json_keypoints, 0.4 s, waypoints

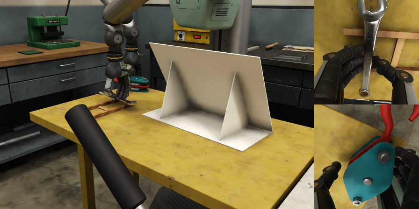R 307 -179 898, 0 0 -100, -67 -74 0, 99, tips 0 -59 145, 23 58 147, 0 58 147, -23 58 147. L 458 19 899, -2 -1 -100, 94 34 -2, 13, tips 0 18 145, 23 -12 147, 0 -12 146, -23 -12 147. Base. Camera 864 1139 1263, -44 -84 -32, -89 46 0
{"right": {"points": [307.1, -179.1, 1017.6, 346.8, -134.8, 897.5, 266.4, -223.2, 897.7], "thumb": [0.0, -59.5, 145.4], "index": [23.0, 57.6, 146.9], "middle": [0.0, 57.7, 146.9], "ring": [-23.0, 57.9, 147.0]}, "left": {"points": [460.6, 20.0, 1018.8, 473.8, 24.9, 898.5, 443.0, 13.7, 899.2], "thumb": [0.0, 18.1, 144.6], "index": [23.0, -12.4, 147.1], "middle": [0.0, -12.3, 146.4], "ring": [-23.0, -12.1, 146.6]}, "base": [0.0, 0.0, 0.000]}

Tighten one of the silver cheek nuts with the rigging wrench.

{"right": {"points": [307.1, -179.3, 1015.4, 347.1, -134.9, 895.4, 266.6, -223.4, 895.5], "thumb": [0.0, -59.8, 145.3], "index": [23.0, 58.0, 146.8], "middle": [0.0, 58.1, 146.9], "ring": [-23.0, 58.2, 147.0]}, "left": {"points": [464.2, 21.1, 1019.8, 471.5, 23.9, 899.6, 452.6, 17.0, 900.0], "thumb": [0.0, 2.6, 138.2], "index": [23.0, -2.8, 143.7], "middle": [0.0, -4.1, 143.5], "ring": [-23.0, -4.1, 142.9]}}
